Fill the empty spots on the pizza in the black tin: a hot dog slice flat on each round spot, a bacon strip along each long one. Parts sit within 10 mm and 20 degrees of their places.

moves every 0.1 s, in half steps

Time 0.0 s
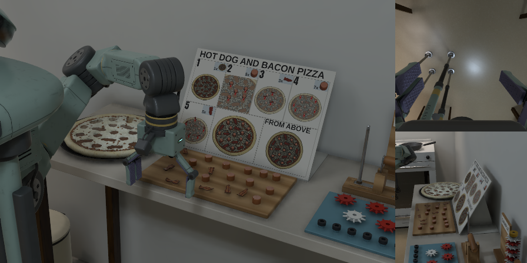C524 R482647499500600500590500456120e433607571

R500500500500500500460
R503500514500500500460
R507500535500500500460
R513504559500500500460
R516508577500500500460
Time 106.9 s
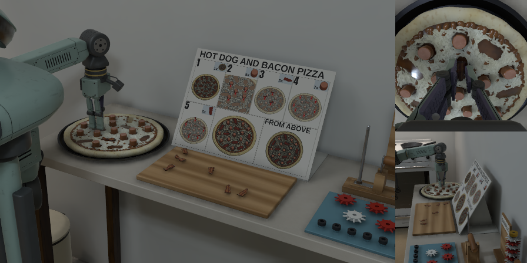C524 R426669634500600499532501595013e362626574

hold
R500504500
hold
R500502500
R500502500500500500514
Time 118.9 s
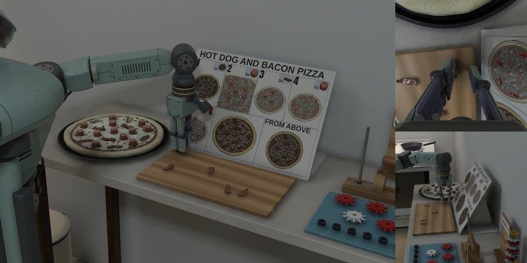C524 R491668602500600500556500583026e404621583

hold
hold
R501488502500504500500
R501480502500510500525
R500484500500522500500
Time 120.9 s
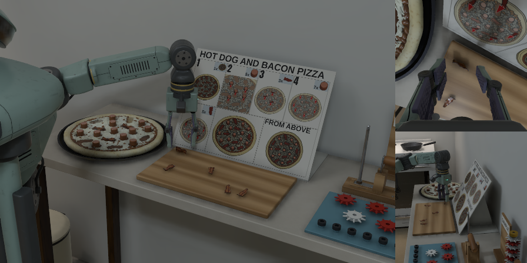C524 R490665599500600500600500495051e403625584

R496500497500536500500e495482496
R496500497500538500500
R498500496500538500500
R498500496500536500500
R498500496500536500500
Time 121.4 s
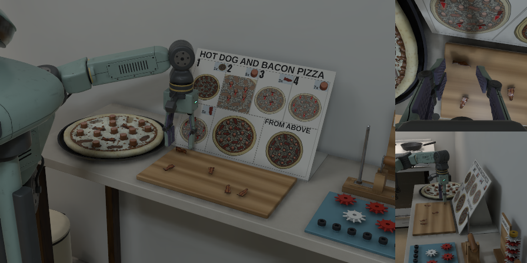C524 R489665599500600500592500462051e402624584

R499500498500534500500
R498500501500528500500
R498500501500520500500
hold
hold
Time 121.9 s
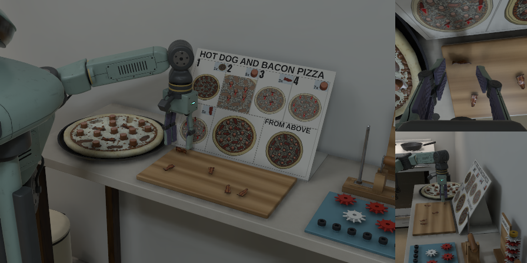C524 R489665598500600500582500443051e402625584

hold
R501512497
R501524497500500500494
R501524497
R500514500
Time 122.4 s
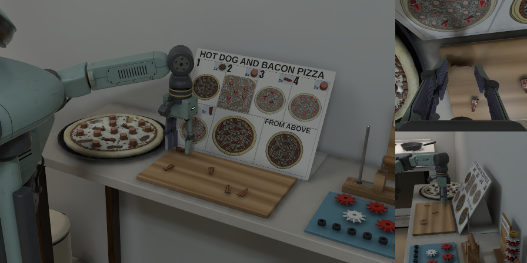C524 R489669598500600500582500443045e402627584

R500506500
hold
hold
R500500500500500500486
hold
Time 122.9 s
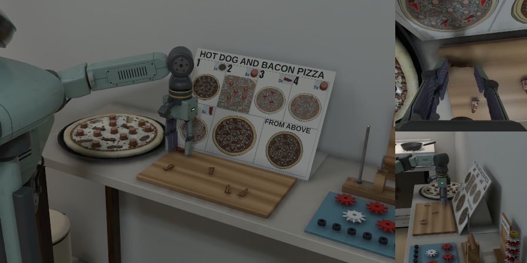C524 R489670598500600500582500443042e401627584

R500502500
hold
hold
hold
R500502500498500501496
hold
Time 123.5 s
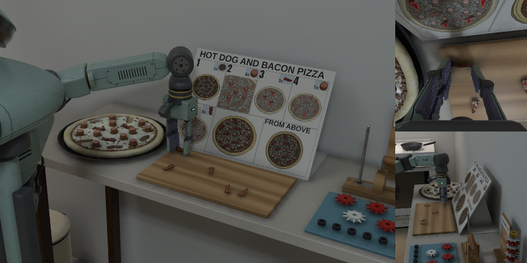C524 R489670598500600500582500443034e401627584

hold
hold
hold
R497492499
R497484499501498502500
R500482500500486500500
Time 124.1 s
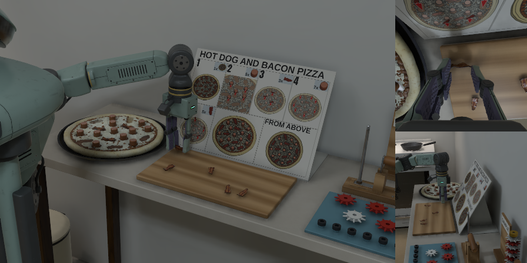C524 R489667598500600500583500444034e402627584

R504488498500472500500
R505494497500464500500
R507498496500462500500
R506500494500462500500
R504500495500462500500
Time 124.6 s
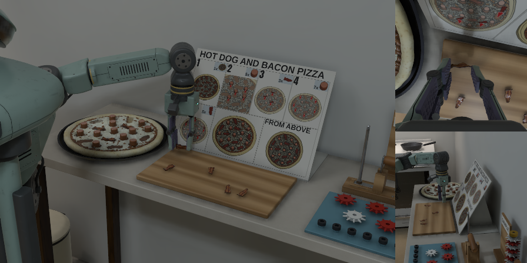C524 R490666597500600500596500474034e403624584

R503500494500462500500
R505498493498462501500
R507500492496464500500
R508500494493466499500
R508500494490466498500
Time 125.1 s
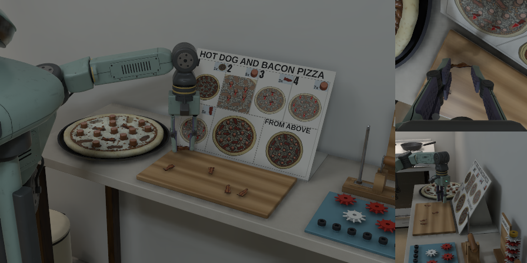C524 R492666595500600496600500507034e404623583

R507500492487466498500
R506500490485464497500
R507498492485464497500
R507498492484468495500
R507500492482468492500
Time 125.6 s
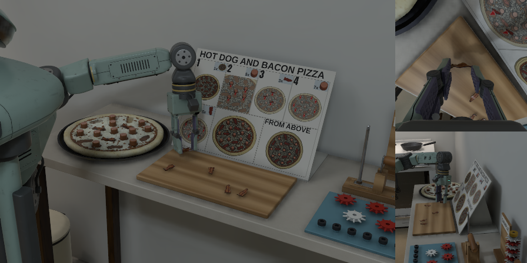C524 R493666593507598483593500537034e403624584

R503500494481470490500
R503500494479470491500
R505500493480472488500
R505500493479472486500
R503500494480474484500
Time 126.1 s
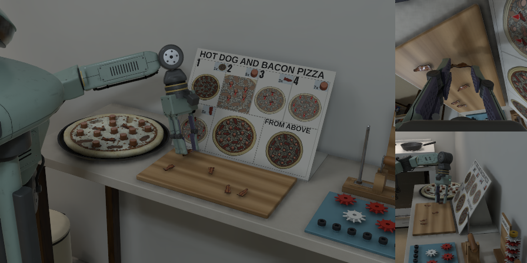C524 R495666591523592469580500560034e397630585

R501500493480474484500
R502500495479476482500e454532499
R500502496478476480500
R500504496479478477500
R498504496478480476500
